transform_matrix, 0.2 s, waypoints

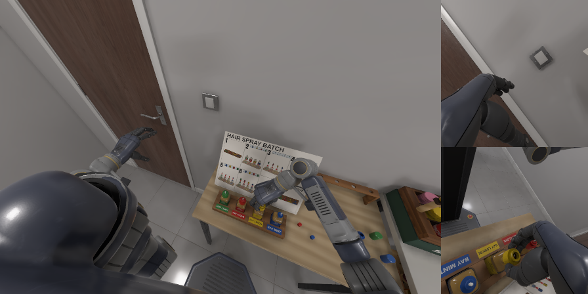R 381 -38 120, 0 -4 -100, -58 81 -3, 23, tips 14 29 124, 23 66 125, 6 67 125, -10 43 56, -22 42 51. L 365 453 293, 71 1 -71, -71 -1 -71, 96, tips 15 12 123, 21 -106 124, 4 -106 125, -13 -107 122, -28 -104 102. Base. Camera 106 32 732, 62 26 -74, 39 -92 0
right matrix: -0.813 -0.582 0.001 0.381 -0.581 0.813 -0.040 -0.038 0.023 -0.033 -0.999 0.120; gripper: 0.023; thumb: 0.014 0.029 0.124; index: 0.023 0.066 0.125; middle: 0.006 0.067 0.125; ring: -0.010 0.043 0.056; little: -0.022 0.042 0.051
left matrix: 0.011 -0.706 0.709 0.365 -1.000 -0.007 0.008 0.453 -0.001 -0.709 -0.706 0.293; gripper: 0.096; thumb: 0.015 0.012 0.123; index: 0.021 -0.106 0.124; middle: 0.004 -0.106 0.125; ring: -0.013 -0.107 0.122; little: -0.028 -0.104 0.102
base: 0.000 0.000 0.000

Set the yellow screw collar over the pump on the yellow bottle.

right matrix: -0.813 -0.582 0.001 0.381 -0.581 0.813 -0.040 -0.038 0.023 -0.033 -0.999 0.114; gripper: 0.008; thumb: 0.017 0.041 0.121; index: 0.022 0.061 0.123; middle: 0.006 0.062 0.123; ring: -0.011 0.043 0.056; little: -0.021 0.041 0.051
left matrix: 0.011 -0.706 0.709 0.365 -1.000 -0.007 0.009 0.453 -0.001 -0.709 -0.706 0.293
